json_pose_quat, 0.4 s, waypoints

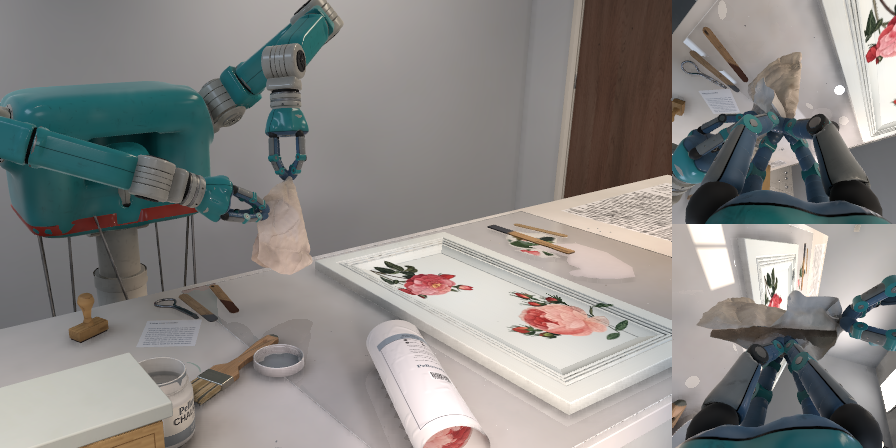R 495 124 192, 10 91 -39, 70 21 68, 0, tips 0 -5 125, 5 0 127, 0 7 126, -7 0 127. L 481 196 248, 22 -10 -97, -17 97 -14, 0, tips 0 2 118, 3 0 118, 0 -8 121, -6 0 121. Camera 1605 -476 566, -78 54 -30, 57 82 1
{"right": {"position": [0.495, 0.124, 0.192], "rotation": [0.170, -0.345, -0.759, -0.524], "gripper": 0.000, "thumb": [0.000, -0.005, 0.125], "index": [0.005, 0.000, 0.127], "middle": [0.000, 0.007, 0.126], "ring": [-0.007, 0.000, 0.127]}, "left": {"position": [0.481, 0.196, 0.248], "rotation": [0.108, -0.095, 0.988, -0.062], "gripper": 0.000, "thumb": [0.000, 0.002, 0.118], "index": [0.003, 0.000, 0.118], "middle": [0.000, -0.008, 0.121], "ring": [-0.006, 0.000, 0.121]}}

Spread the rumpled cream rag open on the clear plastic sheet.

{"right": {"position": [0.488, 0.125, 0.201], "rotation": [0.150, -0.351, -0.792, -0.477], "thumb": [0.000, 0.034, 0.089], "index": [-0.047, 0.000, 0.068], "middle": [0.000, -0.037, 0.070], "ring": [0.040, 0.000, 0.068]}, "left": {"position": [0.476, 0.206, 0.246], "rotation": [0.115, -0.025, 0.991, -0.065], "thumb": [0.000, -0.020, 0.098], "index": [-0.029, 0.000, 0.084], "middle": [0.000, 0.030, 0.082], "ring": [0.029, 0.000, 0.082]}}
